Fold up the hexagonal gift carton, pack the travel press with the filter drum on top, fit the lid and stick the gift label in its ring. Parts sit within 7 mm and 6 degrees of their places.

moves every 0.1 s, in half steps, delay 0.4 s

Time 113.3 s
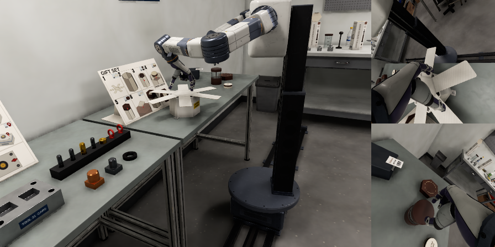C523 R554588744499600500548500588027t515518625i515576625m506544574r490540566l479539559e611511755 L490585569478597507404480478093t515507624i524399625m506399625r490460566l479461559e527532502

L487486542495480530500
L487486540497480529500
L490486539497482529500
L492488533497484524500
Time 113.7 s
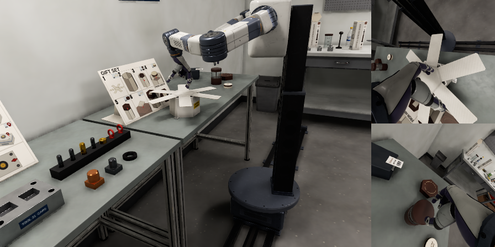C523 R554589744499600500548500588027t515518625i515576625m506544574r490540566l479539559e611511755 L487582577457590498415459466093t515507624i524399625m506399625r490460566l479461559e525531504

L492490525496488518500
L493494515499494510500
L498498506499498504500
L500500500
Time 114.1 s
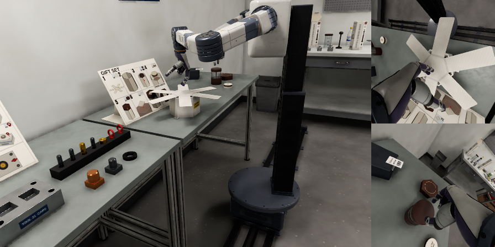C523 R554589744499600500548500588027t515518625i515576625m506544574r490540566l479539559e611511755 L484578586440579487432441456093t515507624i524399625m506399625r490460566l479461559e521532508

hold
hold
Lt505497501i500498499m500499500
Lt532480501i501491497m500491500r500501505l500500501
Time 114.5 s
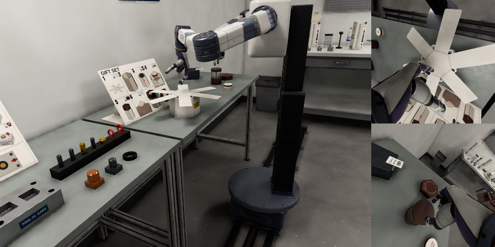C523 R554589744499600500548500588027t515518625i515576625m506544574r490540566l479539559e611511755 L482577588436575484438436454093t515507624i524399625m506399625r490460566l479461559e519532511

Lt555450489i502472486m500476497r498491535l500501513
Lt554424469i503464477m499460486r494449554l492479540
Lt521413453i502469475m498463483r493405533l482436538
Lt489432459m498473482r494404498l478419513
Lt478461476r498440477l486436488
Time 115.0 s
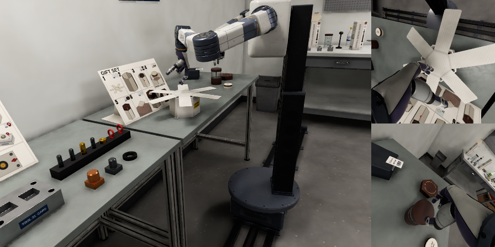C523 R554589744499600500548500588027t515518625i515576625m506544574r490540566l479539559e611511755 L482577588436575484438437454090t533498626i524393623m506394625r490461569l479461560e519532511

Lt486488495i500499499m500496496l495473484
Lt494501505i502504505m500523515r500505504l500494495
Lt493511513i502517516m501581517r503554522l502517511
Lt485517516i502524519m501607479r506597499l512562512
